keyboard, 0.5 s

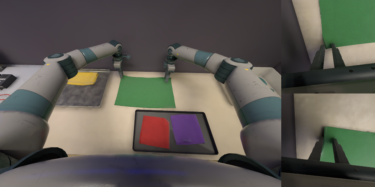R 217 637 585, 0 100 -7, -4 -7 -100, 31. L -166 632 626, -1 100 0, -4 0 -100, 23. Base. Camera 661, 0 83 56, 100 0 0

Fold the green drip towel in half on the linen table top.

R> d1 f1 w35 i9 l1 x3 L> d8 r20 w2 z11
